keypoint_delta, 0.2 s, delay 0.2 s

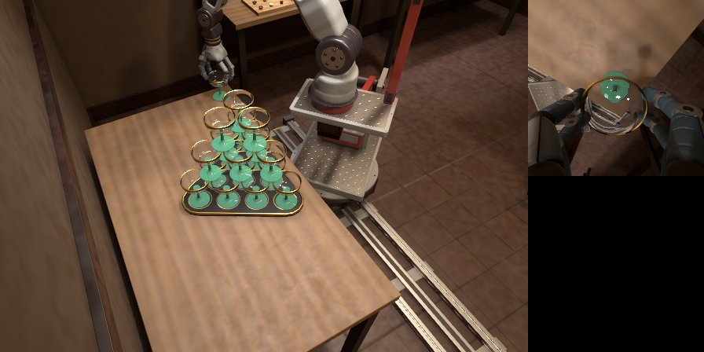R -207 834 1286, 0 100 0, -90 0 45, 72, tips 19 -46 147, 18 42 147, -18 40 146, -18 -46 147. Base. Camera 927, -2 75 67, 100 2 0

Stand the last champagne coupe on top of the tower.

R500466500487500507514500493t500505500i500487498m500489498r500516499
